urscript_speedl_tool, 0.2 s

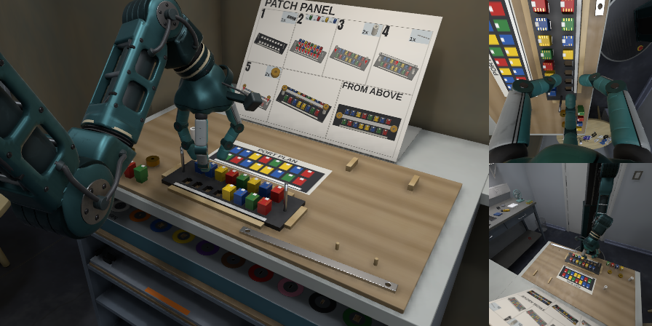R -63 373 658, 0 100 0, -90 0 -44, 34, tips 0 -26 153, 21 12 152, -22 13 152. Base. Camera 464, 0 51 86, 100 0 0

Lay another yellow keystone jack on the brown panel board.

speedl(in_tool([0.112, -0.082, 0.096, 0.00, 0.00, 0.00]), a=5)
rq_move(196)
set_thumb([0.000, 0.000, 0.000])
set_index([0.000, 0.000, 0.000])
set_middle([0.000, 0.000, 0.000])
set_base([0.000, 0.000, 0.00])
